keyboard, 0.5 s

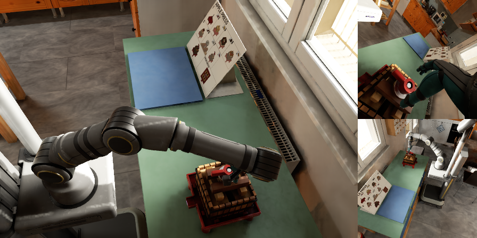R 156 725 407, 0 100 0, -23 0 97, 79, tips 13 -7 104, 18 84 105, 4 84 105. Base. Camera 987, 1 78 63, 100 -1 0

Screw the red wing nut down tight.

> f22 q2 x16 thumb 1 7 0 index 0 -7 0 middle 0 -7 0
